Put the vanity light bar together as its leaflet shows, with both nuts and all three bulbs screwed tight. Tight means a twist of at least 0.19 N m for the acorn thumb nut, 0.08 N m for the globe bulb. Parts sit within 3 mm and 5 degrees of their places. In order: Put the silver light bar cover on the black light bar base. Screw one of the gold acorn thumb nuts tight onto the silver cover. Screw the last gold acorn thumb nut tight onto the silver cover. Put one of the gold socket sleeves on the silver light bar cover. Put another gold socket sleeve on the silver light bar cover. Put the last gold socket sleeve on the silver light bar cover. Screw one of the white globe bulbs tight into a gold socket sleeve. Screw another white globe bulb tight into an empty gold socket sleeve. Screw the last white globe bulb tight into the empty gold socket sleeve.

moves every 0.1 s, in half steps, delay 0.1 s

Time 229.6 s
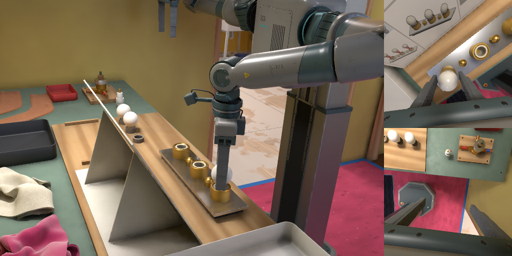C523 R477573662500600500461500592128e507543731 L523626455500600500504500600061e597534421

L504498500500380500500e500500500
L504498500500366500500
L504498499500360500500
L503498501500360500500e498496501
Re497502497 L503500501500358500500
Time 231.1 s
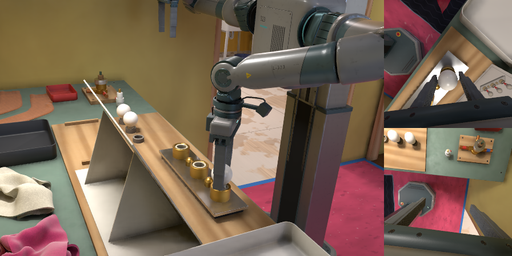C523 R477573662500600500461500592128e507543731 L523626454500600500480500402061e598535420

Re497498499 L502498499500360500500
L504498500500358500500
L504500500500358500500e498502501
L503498501500358500500
L500498500500360500500
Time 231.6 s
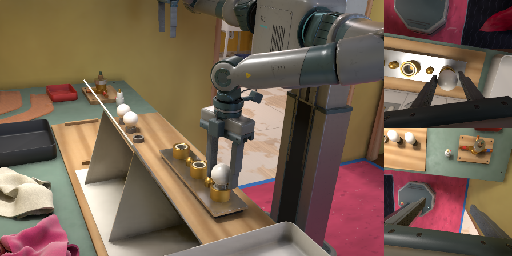C523 R477573662500600500461500592128e507543731 L524625454500600500575500434061e598535420

L501500502500360500500e496500500
L503500501500360500500
L500500500501384502500
L502500499501428502500
hold
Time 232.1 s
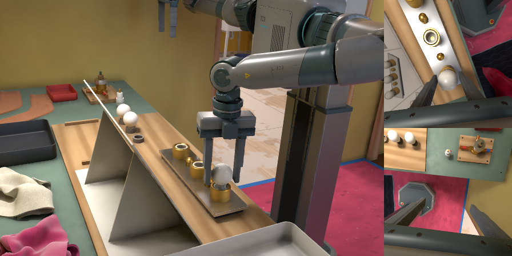C523 R477573662500600500461500592128e507543731 L523626455500600500597500524061e598536420

L503498501500492500500
L501498502500500500487
hold
hold
L502500499500500500500
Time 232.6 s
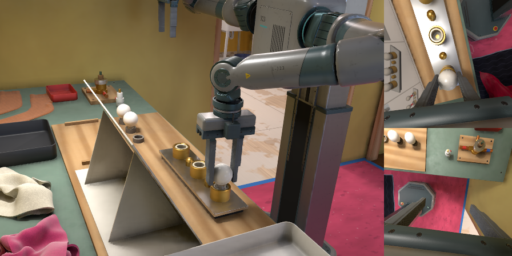C523 R477573662500600500461500592128e507543731 L523626455500600500595500531050e598536420

L502500499500508500500
L502500499500524500497e496494501
Re497502497 L502502499500556500500
L503502501500592500500
L501502502500620500500
L501502502500634500500
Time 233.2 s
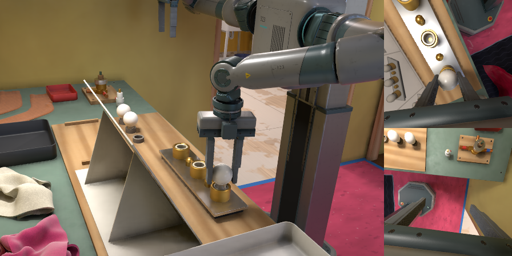C523 R477573662500600500461500592128e507543731 L523626455500600500600500504050e598535421

L500500500500640500500e496502500
L502500499500642500500
L503500501500642500500e496494501
L503500501500642500500
L502500499500640500500
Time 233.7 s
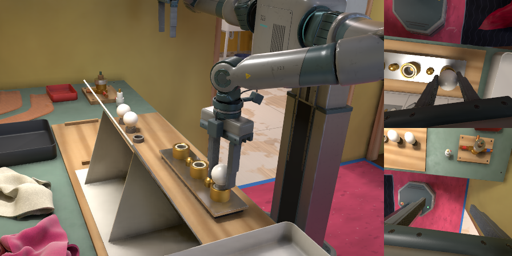C523 R477573662500600500461500592128e507543732 L523626455500600500556500417050e598535420

L502500499500640500500e496496501
Re497498499 L502498499500640500500
L502498499500642500500
L503498501500642500500
L503498501500642500500
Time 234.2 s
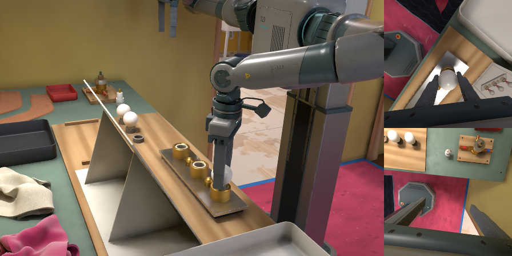C523 R477573662500600500461500592128e507543731 L523626455500600500456500410050e597534421

L503498501500640500500
L502498499500640500500e496496501
Re497502497 L502498499500640500500
L502496499500642500500
L502496499500642500500
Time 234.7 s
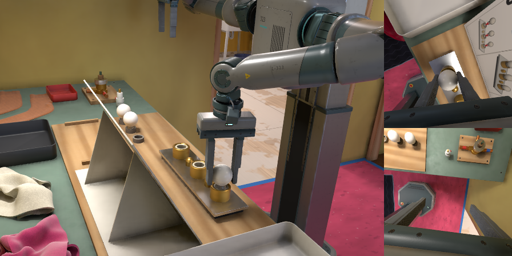C523 R477573662500600500461500592128e507544731 L523626454500600500400500492050e597534421

L500496500500642500500
L502496499500640500500
L502496499500640500500e496494501
L502496499500640500500
L500496500500642500500
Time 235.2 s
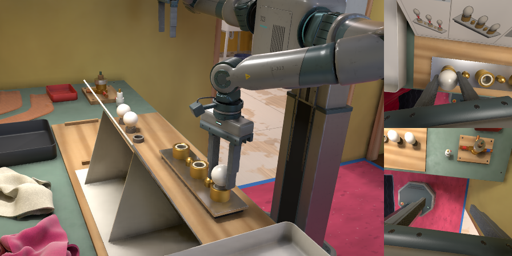C523 R477573662500600500461500592128e507543731 L523626454500600500443500582050e598535421

L500496500500616500500
L500496500500572500500
hold
hold
hold
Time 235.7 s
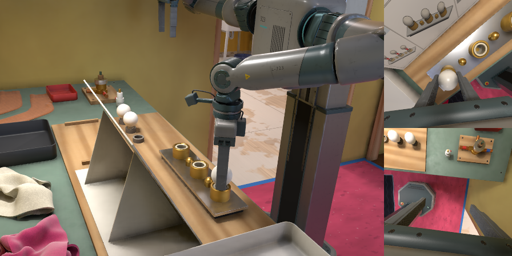C523 R477573662500600500461500592128e507543731 L523626455500600500513500599050e597535421

hold
L500494500500498500511
hold
hold
L503500501500500500500
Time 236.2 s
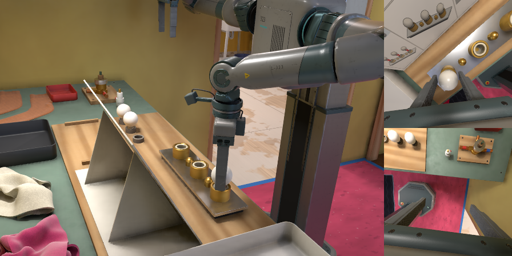C523 R477573662500600500461500592128e507543731 L523626454500600500513500599061e597535421

L504500500500492500500
L504500500500456500500e498494501
L502500499500414500500
L500500500500382500500
L500500500500370500500
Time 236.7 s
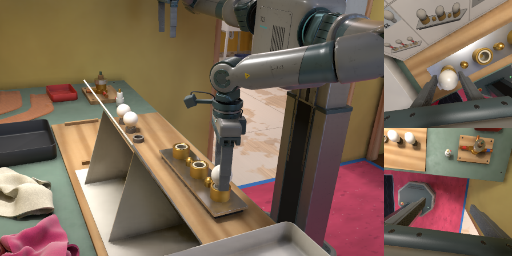C523 R477573662500600500461500592128e507544731 L523626454500600500483500599061e597534421

L503500501500366500500e497502499
L504498500498366501500
L504498500498366501500e498494501
Re495506498 L504498500500366500500
L503498501500366500500
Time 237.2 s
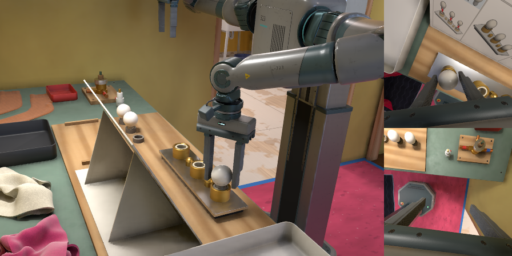C523 R477573662500600500461500592128e507543732 L523626454500600500408500540061e597535421

L500496500500366500500
L503498501500366500500
L503498501500366500500
L503498501500366500500e496498501
Re495502498 L503498501500366500500
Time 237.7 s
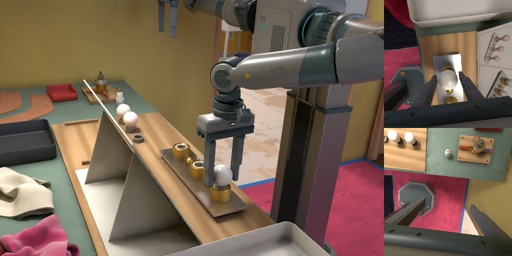C523 R477573662500600500461500592128e507543731 L523626455500600500417500445061e598535420

L501498502500366500500
L501498502500366500500
L502500499500366500500
L502498499500366500500
L502498499500366500500e498502501
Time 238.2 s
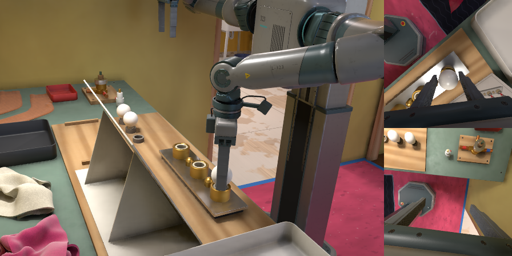C523 R477573662500600500461500592128e507543731 L523626455500600500501500400061e598535421

Re496502500 L502498499500366500500
L503498501500366500500
L503498501500366500500
L503500501500366500500
L502500499500366500500
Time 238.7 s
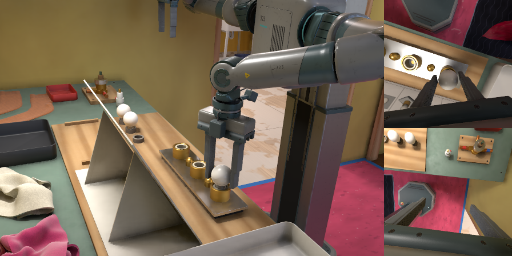C523 R477573662500600500461500592128e507543731 L523626455500600500584500446061e598535421

L501500497500366500500e498498501
Re495504498 L502500499500372500500
L502498499500410500500
L503498501500452500500
hold
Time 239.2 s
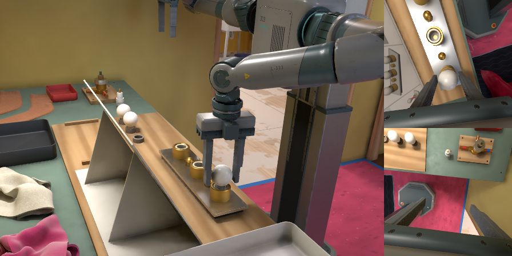C523 R477573662500600500461500592128e507543731 L523626454501600500596499529061e597535421

L503498501501496502487
hold
hold
hold
hold
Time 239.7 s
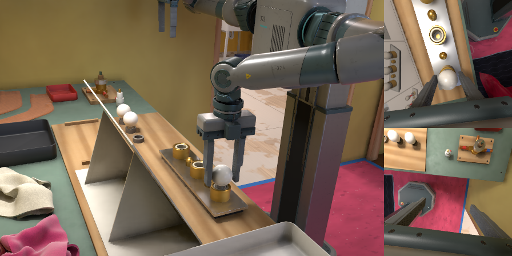C523 R477573662500600500461500592128e507543731 L523626455500600500595500532060e598535421

hold
L502500499498504501500
L502502499498518501497
L502504499500538500500
L502504499500574500500
L502504499500606500500
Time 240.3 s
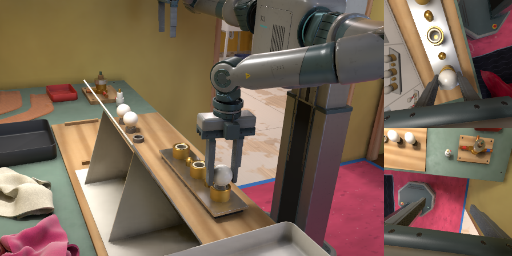C523 R477573662500600500461500592128e507543731 L523626455500600500597500524051e598535421

L502504499500630500500
L502504499500640500500e496500500
Re497502499 L502504499500642500500
L502504499500642500500
L502504499500642500500e496500501
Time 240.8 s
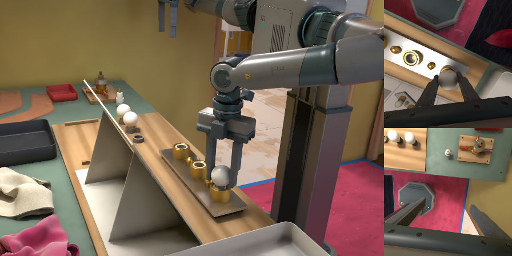C523 R477573662500600500461500592128e507542732 L523626455500600500580500439051e598535420

Re495504498 L502504499500642500500
L502504499500642500500
L502504499500642500500
L502504499500642500500
L502504499500642500500e496500500
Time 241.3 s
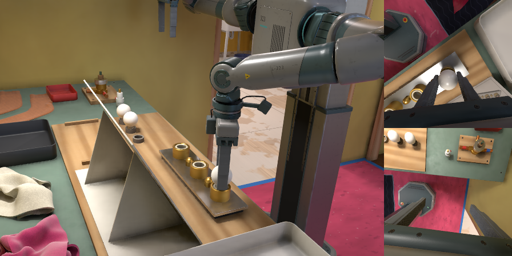C523 R477573662500600500461500592128e507543731 L523626455500600500488500401051e597535421

Re497502499 L502504499500642500500
L500504500500642500500e494494500
Re494508496 L502502499500642500500
L502502499500642500500
L502502499500642500500e498496501
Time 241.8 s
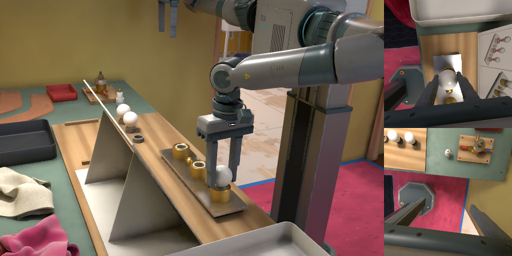C523 R477573662500600500461500592128e507543732 L523626455500600500408500460051e597535421

L502502499500642500500
L502502499500644500500
L502502499500642500500
L502502499500642500500e496496501
Re497500499 L502502499500642500500
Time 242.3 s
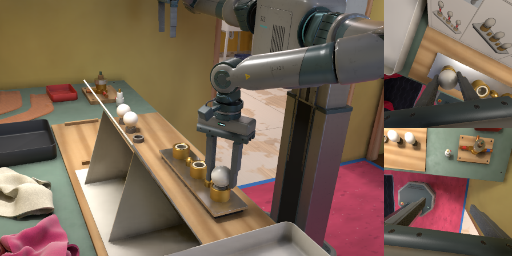C523 R477573662500600500461500592128e507543731 L523626455500600500420500560051e597535421

L502502499500642500500
L502500499500634500500
L502500499500596500500
hold
hold
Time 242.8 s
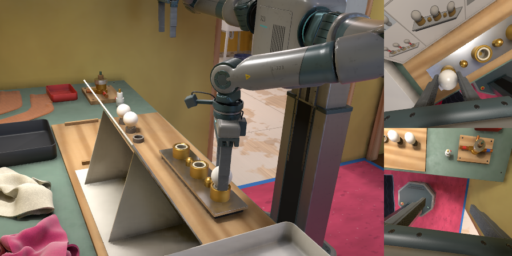C523 R477573662500600500461500592128e507543731 L523627455500600500505500600051e597534421

L502500499500504500500
hold
hold
hold
L502500499500500500511
hold
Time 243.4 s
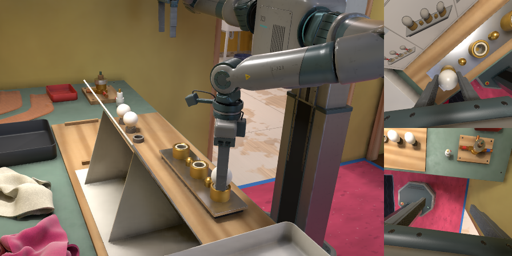C523 R477573662500600500461500592128e507543731 L523627455500600500512500599051e597534421

hold
hold
L501498502500476500500
L501498502500436500500
L501498502500398500500e494496500
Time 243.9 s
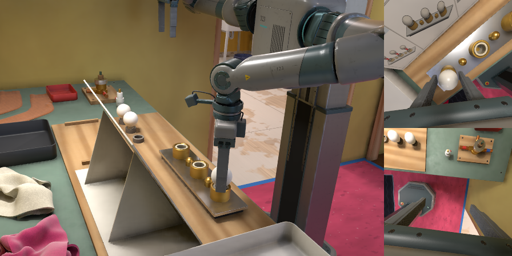C523 R477573662500600500461500592128e507543731 L523627454500600500510500600062e597534421

Re495502498 L503498501500378500500
L503498501500372500500
L503500501500370500500
L501498502500370500500e496500500
Re495502498 L503500501500370500500
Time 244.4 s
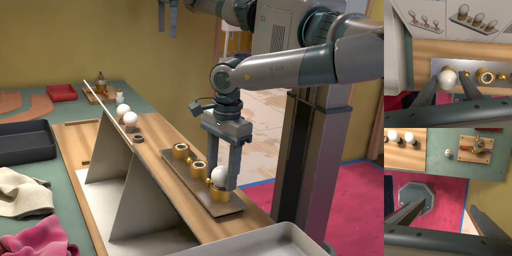C523 R477573662500600500461500592128e507543731 L523627455500600500432500574062e597535421

L500498500498370501500e494498500
L502500499498370501500
L499496498500370500500e496496501
L502498499500370500500
L502498499500370500500
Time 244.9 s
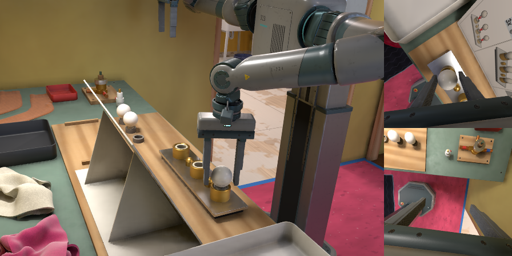C523 R477573662500600500461500592128e507543732 L523627455500600500401500486062e597535420

L504498500500372500500
L504500500500372500500e498500501
Re497500499 L504498499500370500500
L502498499500370500500
L503498501500370500500
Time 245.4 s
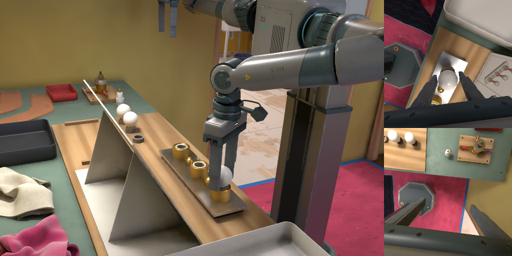C523 R477573662500600500461500592128e507544731 L523627454500600500454500411062e598535421

L503500501500370500500
L503500501500370500500e496504500
Re497502497 L502500499500370500500
L503500501500370500500e496498501
Re492508496 L503500501500370500500
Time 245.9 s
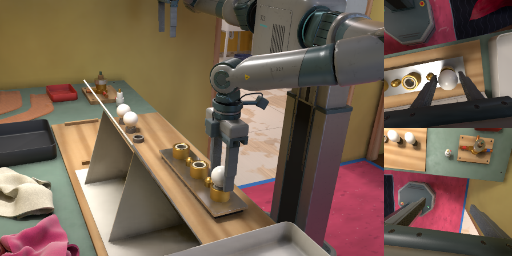C523 R477573662500600500461500592128e507542732 L523627455500600500547500412062e597535420

L501496502501370502500
L501496502501394502500
L503500501500434500500
L502498499
hold
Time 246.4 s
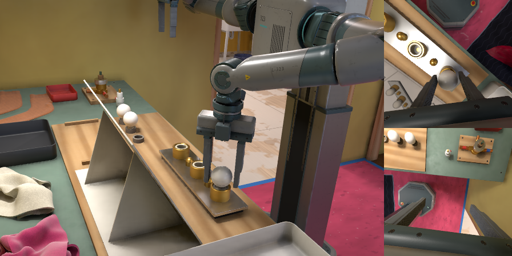C523 R477573662500600500461500592128e507543731 L523627455500600500597500476062e598535420

L502498499500500500487
hold
L503498501501500502497
hold
L503500501500510500500
L503502501500526500500
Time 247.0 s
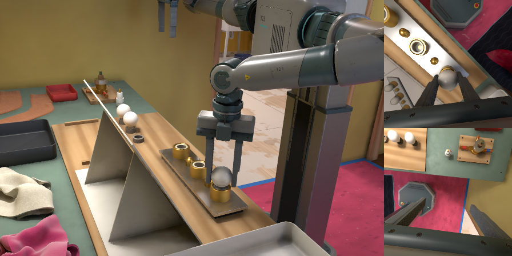C523 R477573662500600500461500592128e507543731 L523627455500600500598500479050e598535420

L503502501500554500500
L503502501500588500500
L503502501500616500500e498496501
Re495504498 L503500501500630500500
L503500501500634500500
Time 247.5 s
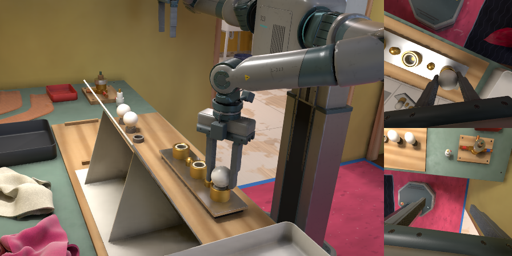C523 R477573662500600500461500592128e507543731 L523627455500600500579500439050e597536420

L503500501500636500500
L503500501500636500500
L503500501500636500500
L503500501500634500500e498500501
L501500502500634500500
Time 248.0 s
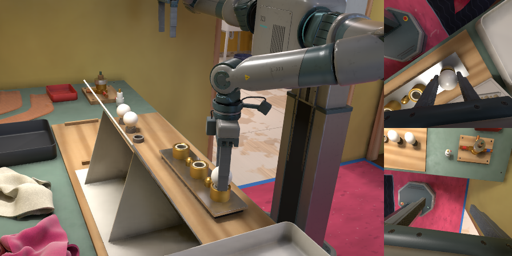C523 R477573662500600500461500592128e507543731 L523627455500600500491500400050e597535420

L501500502500634500500
L501500502500636500500e496500500
L503500501500636500500
L503500501500636500500e494492502
Re495506498 L501500502500634500500
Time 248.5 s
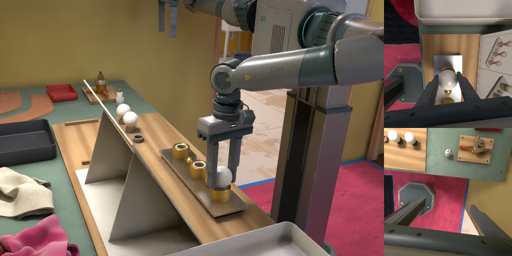C523 R477573662500600500461500592128e507543731 L523627454500600500411500454050e597535420

L501500502500634500500
L501500502500634500500
L503500501500636500500
L502500499500630500500
L503500501500618500500
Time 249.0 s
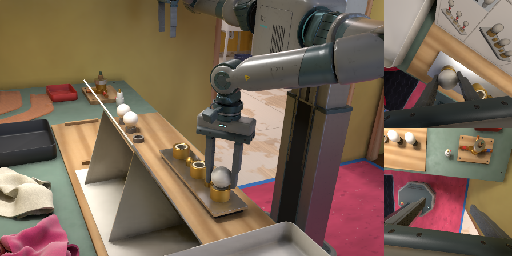C523 R477573662500600500461500592128e507543731 L523627455500600500413500549051e597534421

L503500501500600500495e496494501
Re497502497 L503498501500582500500
L500498500500560500500
L500498500500536500500
hold
